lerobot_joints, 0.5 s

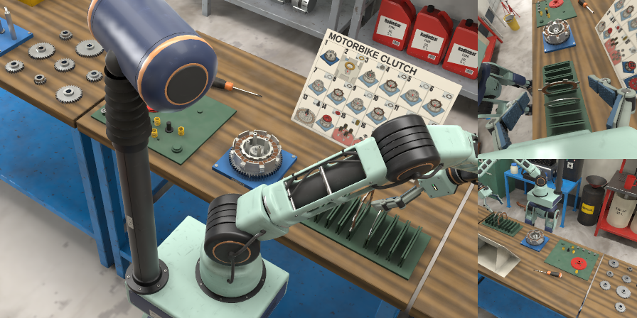R joints 59 45 29 87 14 81 -133, 446 -171 1062, -4 69 -72, 100 6 1, 133. Torso joints 430. Base. Camera -551 -352 2113, 59 36 -72, 56 -83 5
{"j1.pos": 59.4, "j2.pos": 44.6, "j3.pos": 28.5, "j4.pos": 86.7, "j5.pos": 14.4, "j6.pos": 80.7, "j7.pos": -132.7, "grip.pos": 96, "t1.pos": 430.4, "forward.pos": 0.0, "left.pos": 0.0, "turn_left.pos": 0.0}

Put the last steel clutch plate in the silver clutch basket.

{"j1.pos": 60.2, "j2.pos": 53.1, "j3.pos": 24.7, "j4.pos": 82.1, "j5.pos": 13.6, "j6.pos": 78.6, "j7.pos": -136.4, "grip.pos": 96, "t1.pos": 430.0, "forward.pos": 0.0, "left.pos": 0.2, "turn_left.pos": 0.0}
